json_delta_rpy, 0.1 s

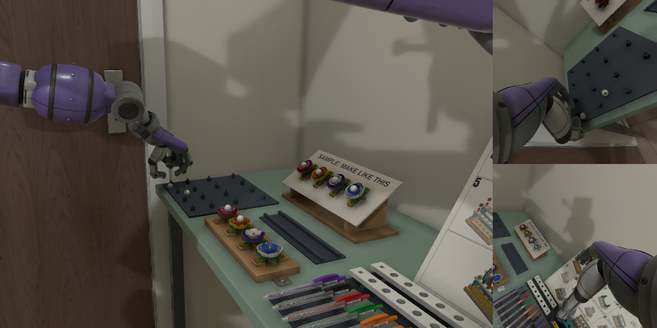R 493 -163 372, 0 0 -100, 95 30 0, 96, tips 15 -12 123, 21 106 124, 4 106 125, -13 107 122. L 451 479 25, -2 22 -98, -100 -8 0, 11, tips 18 -28 106, 18 -66 108, 7 -43 74, -10 -40 66. Base. Camera 83 -458 339, 51 82 -27, 85 -53 1

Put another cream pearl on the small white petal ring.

{"left": {"position": {"x": -0.2, "y": -0.3, "z": -3.5}}}
